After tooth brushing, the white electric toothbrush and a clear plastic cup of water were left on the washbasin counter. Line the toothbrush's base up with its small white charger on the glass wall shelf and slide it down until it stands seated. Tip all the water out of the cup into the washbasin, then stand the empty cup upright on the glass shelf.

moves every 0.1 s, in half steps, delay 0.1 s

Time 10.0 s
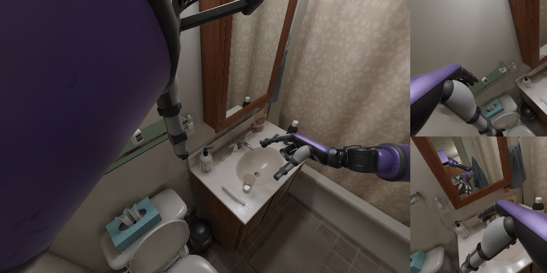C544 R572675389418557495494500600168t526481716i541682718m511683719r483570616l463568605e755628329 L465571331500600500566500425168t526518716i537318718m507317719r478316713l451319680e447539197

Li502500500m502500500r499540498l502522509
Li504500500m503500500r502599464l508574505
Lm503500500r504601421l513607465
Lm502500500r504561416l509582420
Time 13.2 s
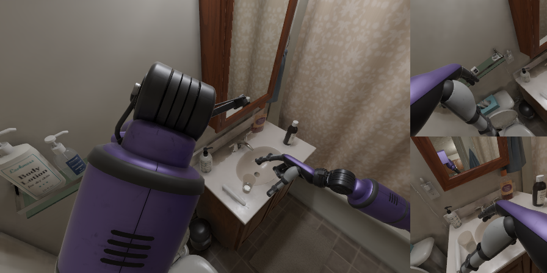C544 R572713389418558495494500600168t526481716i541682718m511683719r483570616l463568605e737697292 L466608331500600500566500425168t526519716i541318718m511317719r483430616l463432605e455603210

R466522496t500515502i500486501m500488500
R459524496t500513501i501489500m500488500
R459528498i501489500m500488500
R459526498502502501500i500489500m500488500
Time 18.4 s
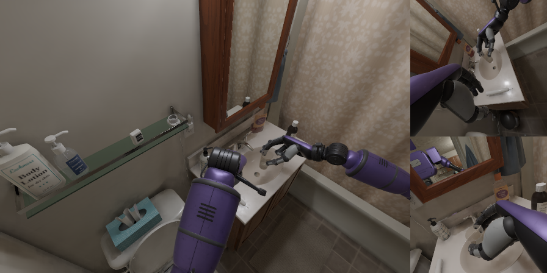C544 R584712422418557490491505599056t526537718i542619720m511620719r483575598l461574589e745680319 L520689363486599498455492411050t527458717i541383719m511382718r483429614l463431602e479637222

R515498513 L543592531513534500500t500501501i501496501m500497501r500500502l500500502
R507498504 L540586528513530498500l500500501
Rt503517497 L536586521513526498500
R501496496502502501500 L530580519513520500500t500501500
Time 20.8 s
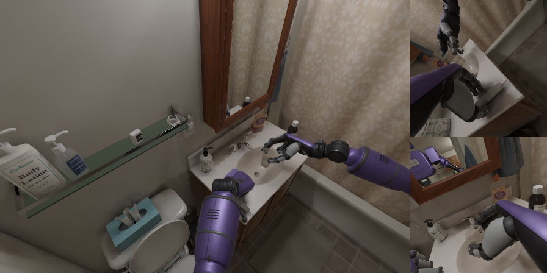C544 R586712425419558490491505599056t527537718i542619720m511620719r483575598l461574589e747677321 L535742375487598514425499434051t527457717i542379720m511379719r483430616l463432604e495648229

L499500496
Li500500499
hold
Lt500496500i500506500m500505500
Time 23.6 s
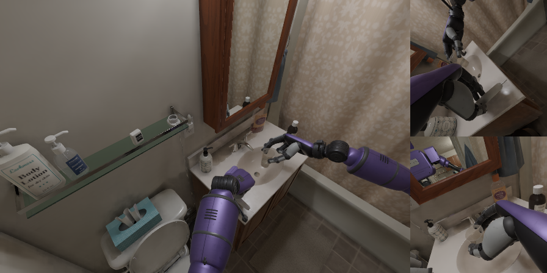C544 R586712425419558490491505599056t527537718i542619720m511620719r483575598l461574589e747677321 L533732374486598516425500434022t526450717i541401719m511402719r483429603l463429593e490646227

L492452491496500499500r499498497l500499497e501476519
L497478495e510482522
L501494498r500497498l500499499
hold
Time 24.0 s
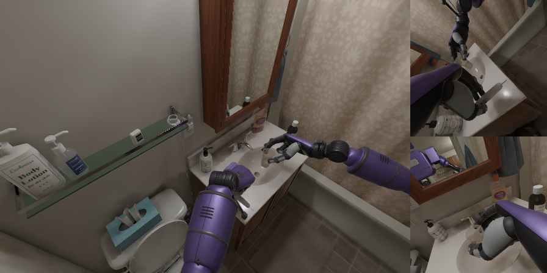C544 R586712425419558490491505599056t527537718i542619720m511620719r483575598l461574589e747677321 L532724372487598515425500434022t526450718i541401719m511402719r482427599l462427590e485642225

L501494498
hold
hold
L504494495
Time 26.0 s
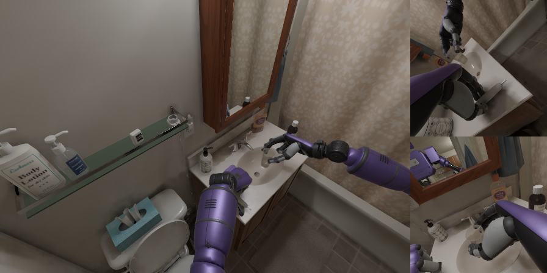C544 R586712425419558490491505599056t527537718i542619720m511620719r483575598l461574589e747677321 L533742380487598513425499434022t526450718i541401719m511402719r483425598l461427589e498641235

L501498496e527502516
Le528502517
hold
hold
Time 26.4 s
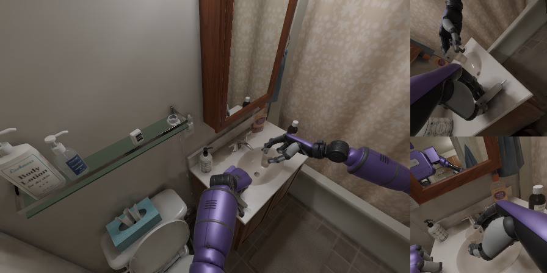C544 R586712425419558490491505599056t527537718i542619720m511620719r483575598l461574589e747677321 L533742380487598514425500434022t526450718i541401719m511402719r483425598l461427589e497640235

hold
L499496496t501482495i498509497m500507497
L497496495t500496499i500502499m500502499e524494519
L494496492t500501500i500499500m500499500e518492518
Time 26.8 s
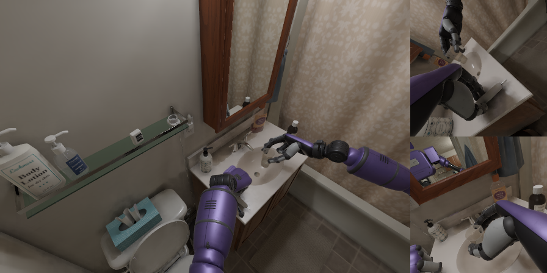C544 R586712425419558490491505599056t527537718i542619720m511620719r483575598l461574589e747677321 L533743380487598514425500434022t526450718i541401720m511402719r483425598l461427589e497641235

L493494490t500502500i500498500m500498500
L498494485t500503500i500497500m500497500
L505494483t500504500i500493500m500493500r500501502l500501502
L512494481500498500500t500511500i500482500m500480500r500500506l501504505
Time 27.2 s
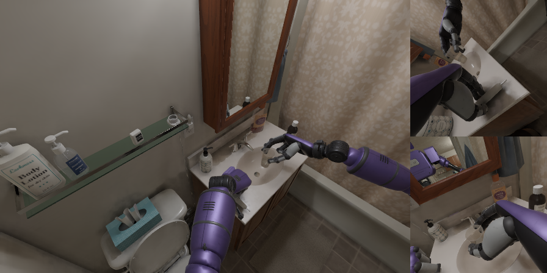C544 R586712425419558490491505599056t527537718i542619720m511620719r483575598l461574589e747677321 L532742378487598514425500434029t526453718i541398720m511399719r483425598l461427589e494639234

L515496477i500482500m500480500r500502506l501504510
L516498475t501504500i500487500r500503511l501501506
L515500477498500499500t501497500m500496500l501500503
L512500481r500501508l501500503
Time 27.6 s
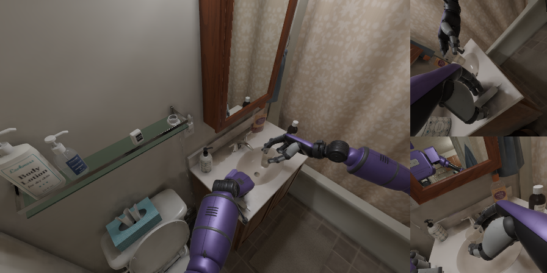C544 R586712425419558490491505599056t527537718i542619720m511620719r483575598l461574589e747677322 L535742374487598515426500433057t526462718i541378720m511378719r483429609l462430598e489640230

L511500484
L509500490r500500504l500500503
Ll500500503
L501498496
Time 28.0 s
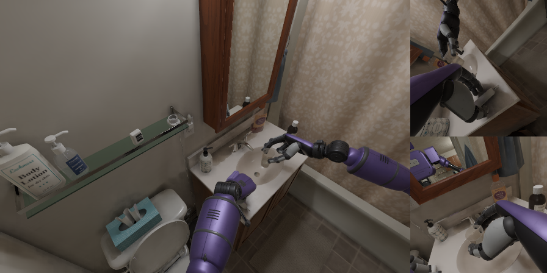C544 R586712425419558490491505599056t527537718i542619720m511620719r483575598l461574589e747677321 L537743372487598515426500433054t527459718i541378719m511378719r483429615l462431601e488641228

Ll501501502
Lt500496500i501504500m500504500l501501502
L498498491t500495500i500505500
L496498486t500495500i500506500m500505500
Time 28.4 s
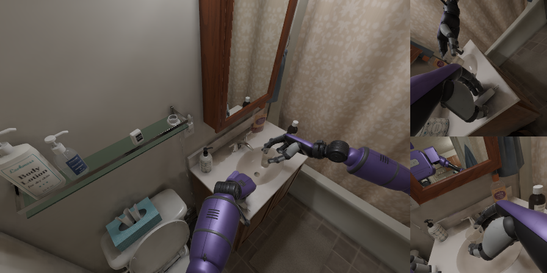C544 R586712425419558490491505599056t527537718i542619720m511620719r483575598l461574589e747677321 L537742372488598514426500433050t527457718i542380720m511380719r483429616l463432604e488641228

L495498488t500496500i500506500m500505500
Lt499496500i500506500
Lt499496500i500506500m500505500
Lt500496500i500506500m500505500
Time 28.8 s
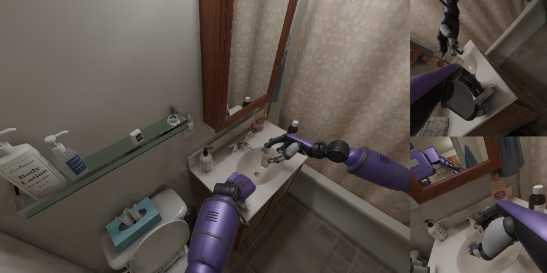C544 R586712425419558490491505599056t527537718i542619720m511620719r483575598l461574589e747677321 L536742370488598514426500433038t526451718i542387720m511386719r483429616l463432604e486641227

Lt500496500i500506500m500505500
Lt500496500i500506500m500505500
Lt500496500i500507499m500505500
Lt500496500i500507499m500505500
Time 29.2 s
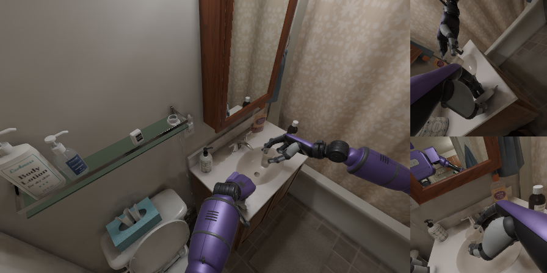C544 R586712425419558490491505599056t527537718i542619720m511620719r483575598l461574589e747677321 L536742370488598514426500433027t526446718i542393720m511392719r483429616l463432604e487641227

Lt499500500i500502500m500501500
Lt501490497i499505498m500503498r500500498l500500498
Lt502479494i498509497m499507497r500500495l501499495
Lt503472491i497513495m499511495r500500495
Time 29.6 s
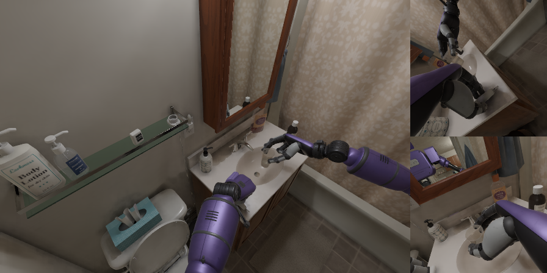C544 R586712425419558490491505599056t527537718i542619720m511620719r483575598l461574589e747677321 L536743370487598514426500433024t526445718i542396719m511395719r483429615l463432603e487641227

L501498496r500500495l501499496
Li498514496m500511496r500500495l501499496
L501496498r499499495l501499496
L501484496r499499495l501499496
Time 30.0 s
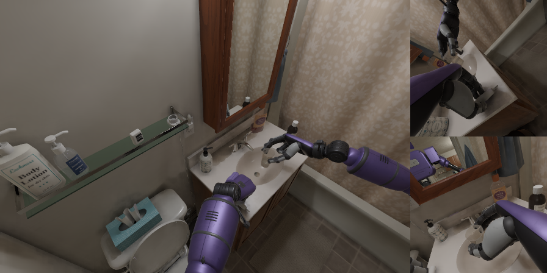C544 R586712425419558490491505599056t527537718i542619720m511620719r483575598l461574589e747677321 L536743370488598514426500433022t526444717i542396719m511395719r483430608l463430597e487641227

L499468496r499499495l500499496e508488515
L495442494e495474511
L492422491m499512495r500499495l500499496e487468509
L493422490e490472507
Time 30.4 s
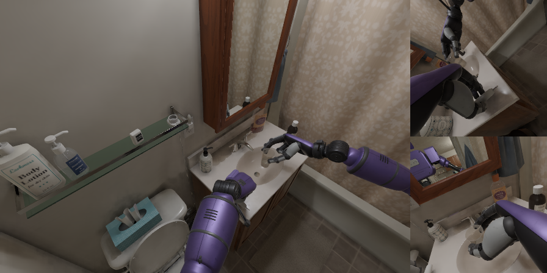C544 R586712425419558490491505599056t527537718i542619720m511620719r483575598l461574589e747677321 L535734369487598515426500433022t526444717i542396720m511395719r483429603l462429592e483638226

L492438491r500498497l500499497e499478512
L495464494
Lr499497499l500499499
hold
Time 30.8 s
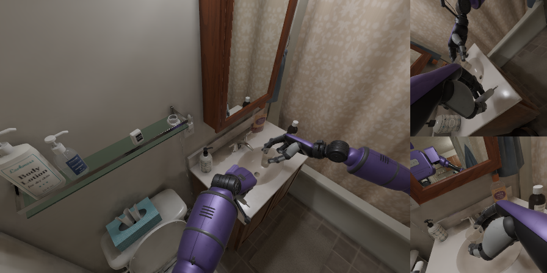C544 R586712425419558490491505599056t527537718i542619720m511620719r483575598l461574589e747677321 L533724368487598515426500433022t526444717i542396720m511395719r483427599l462427589e477632225

hold
Lr500498499
hold
hold
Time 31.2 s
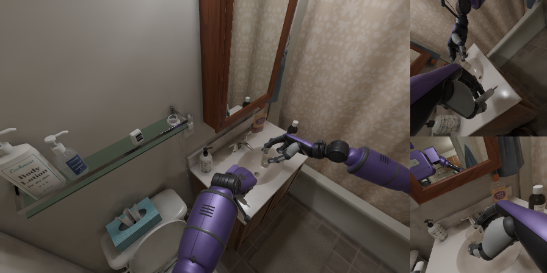C544 R586712425419558490491505599056t527537718i542619720m511620719r483575598l461574589e747677321 L534724368487598514425500433022t526444717i542396720m511395719r482425598l461427589e478631225

L501496498
hold
L501496498
hold
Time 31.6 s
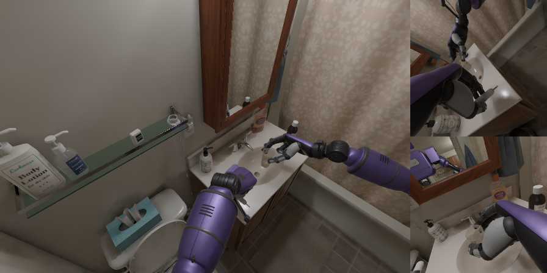C544 R586712425419558490491505599056t527537718i542619720m511620719r483575598l461574589e747677321 L533724368487598514425500433022t526444717i542396720m511395719r483424598l461427589e478631225

hold
L496474493498488499500
L491452489497476497500
L485432487497468495500
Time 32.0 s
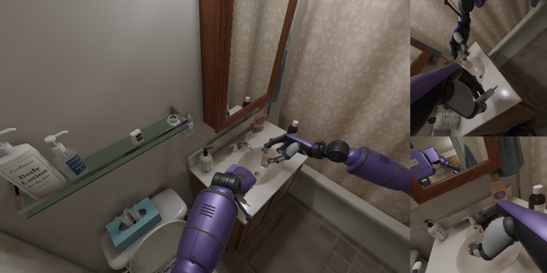C544 R586712425419558490491505599056t527537718i542619720m511620719r483575598l461574589e747677321 L532721368487598512430500429022t526444717i542396720m511395719r483424598l461427589e477631225

L484430485495464494500
L478420489495458494500e484466499
L476414491496452493500e484466497
L471410492498450491500e485472496
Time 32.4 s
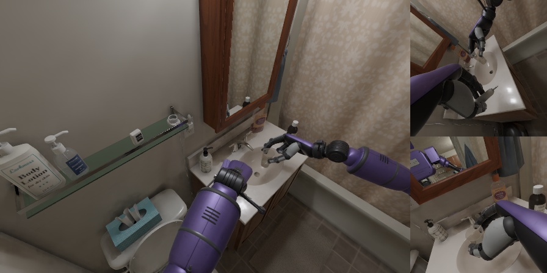C544 R586712425419558490491505599056t527537718i542619720m511620719r483575598l461574589e748677322 L528705365490599507456502410022t526444717i542396720m511395719r483424598l461427589e470624221

L469414493501450490500e489482495
L465420498503450488500e494488498
L464422502505450489500e499488504
L466424503505450491500e504490509
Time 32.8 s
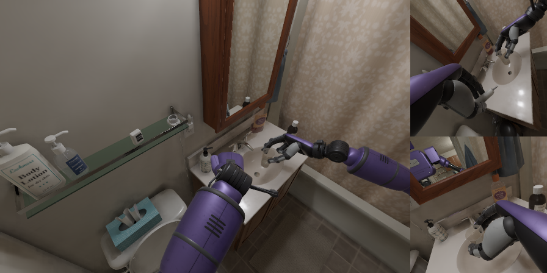C544 R586712425419558490491505599056t527537718i542619720m511620719r483575598l461574589e748677322 L520686365498600509496509400022t526444717i542397720m511395719r483424598l461427589e464619216

L468424501507450492500e508490515
L466424503507450492500
L466424503507450492500
L466424503505450491500
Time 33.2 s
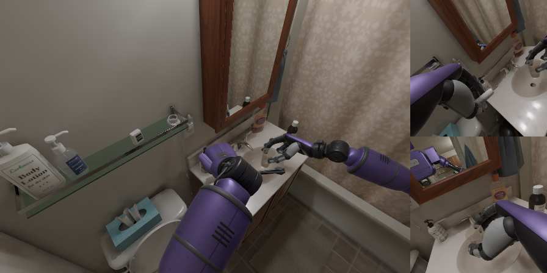C544 R586712425419558490491505599056t527537718i542619720m511620719r483575598l461574589e747677321 L513669366503598517536515408022t526444717i542397720m511395719r483424598l461427589e463618215

L467422505507450492500e521478535
L467416507513454491500
L464410508517454492500
L462406510521456492500e521488529
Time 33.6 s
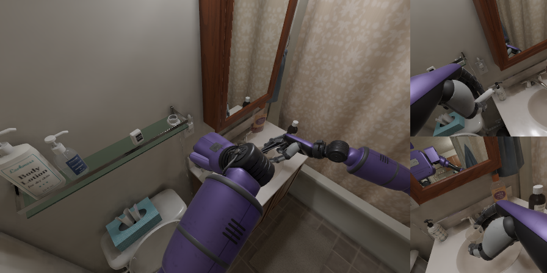C544 R586712425419558490491505599056t527537718i542619720m511620719r483575598l461574589e747677321 L504652369505595530569518430022t526444717i542397720m511395719r483424598l461427589e464615218

L463404512525458493500e519484528
L463400512527458493500e521486529
L463396514531458492500e526488533
L462396516533458493500e529488536
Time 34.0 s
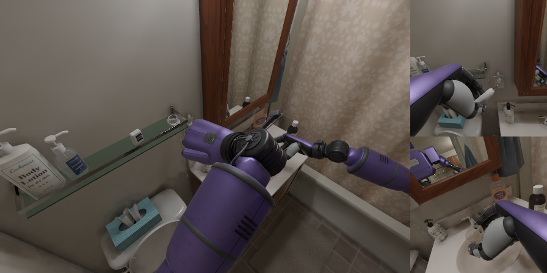C544 R586712425419558490491505599056t527537718i542619720m511620719r483575598l461574589e747677321 L495629373499586551589523462022t526444717i542397720m511395719r483424598l461427589e467613222

L463398518533460493500e534486541
L463400518533458493500e539484545
L465400521535458494500e544480548
L464408523537458496500e550482550
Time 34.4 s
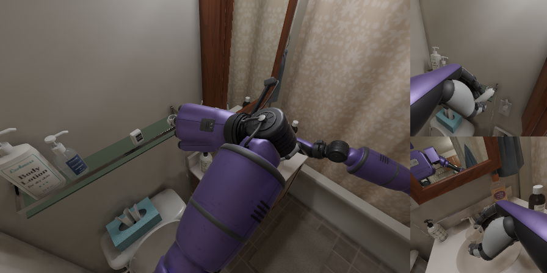C544 R586712425419558490491505599056t527537718i542619720m511620719r483575598l461574589e747678321 L485606378487571570598521497022t526444717i542397720m511395719r483424598l461427589e472610228

L462422529537460496500e556488552
L458446538540462497500e558494550
L455466547542464498500e559498547
L456486552542470500500e551490540
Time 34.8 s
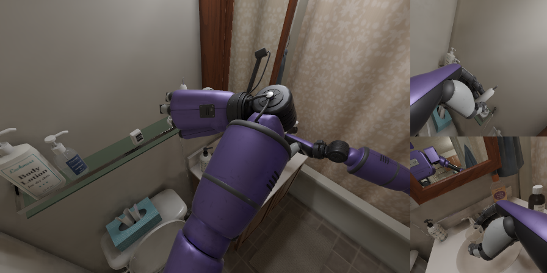C544 R586712425419558490491505600056t527537718i542619720m511620719r483575598l461574589e747678321 L474590387468550580595512530022t526444717i542396720m511395719r483424598l461427589e482606238

L457504554539474501500e546474536
L459518548532480503500e542468535
L463524541524486503500e539470530
L473524530515492500500e534474525
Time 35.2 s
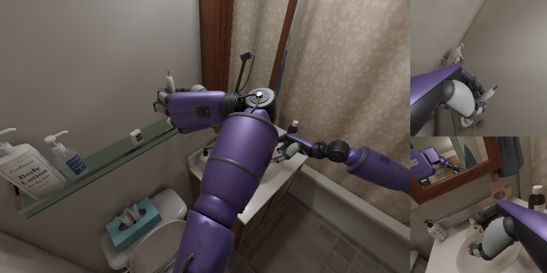C544 R586712425419558490491505600056t527537718i542619720m511620719r483575598l461574589e747678321 L463590399452528583587501549022t526444717i542396720m511395719r483424598l461427589e491600246

L480520517509496498500e526476518
L492518506e519492512
L498514501e516500509
L499508498e514500508
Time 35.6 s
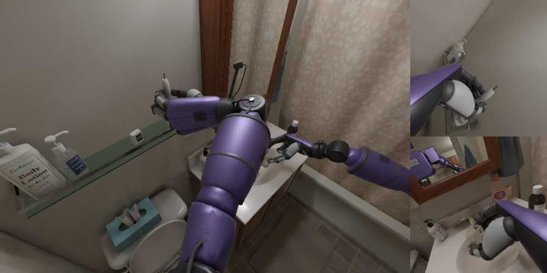C544 R586712425419558490491505599056t527537718i542619720m511620719r483575598l461574589e747678321 L459595404449521583585498553021t526444717i542396720m511395719r483424598l461427589e494596248

Le516504509
L503498497t504474492i497514495
hold
hold
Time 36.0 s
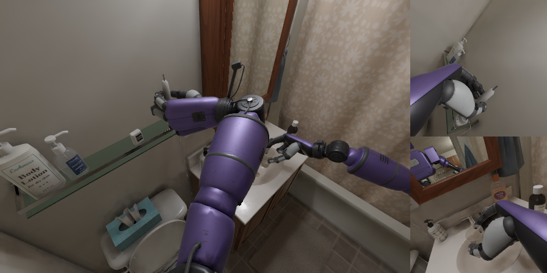C544 R586712425419558490491505599056t527537718i542619720m511620719r483575598l461574589e747677321 L458596404450523583585498552021t526444717i542396720m511395719r483424598l461427589e494596248

hold
hold
L504498495
hold
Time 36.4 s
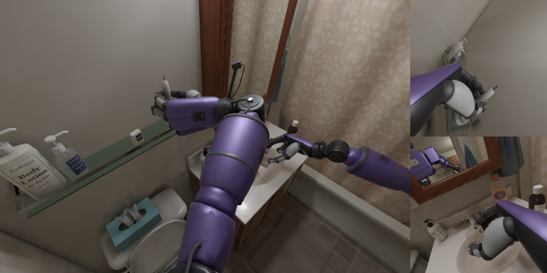C544 R586712425419558490491505599056t527537718i542619720m511620719r483575598l461574589e747677321 L459596404450523583585498552021t526444717i542397720m511395719r483424598l461427589e494596248

L503498497
hold
hold
L506496502
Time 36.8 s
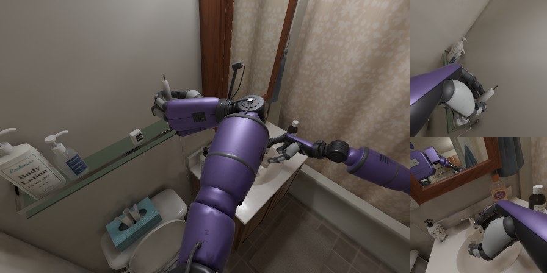C544 R586712425419558490491505599056t527537718i542619720m511620719r483575598l461574589e747677321 L459596404450523583585498552021t526444717i542397720m511395719r483424598l461427589e494596248

Rt501516497i499489497 L509498505
L507500504
L502504499
L501506496
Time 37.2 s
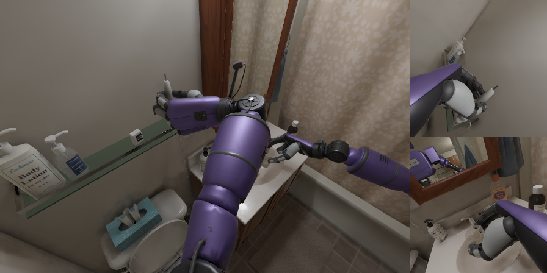C544 R586712425419558490491505599056t526536717i542618719m511620719r483575598l461574589e747677321 L460597405450523583585498552021t526444717i542397720m511395719r483424598l461427589e496596249

L502510494
L503512497
L503514497
L503514497
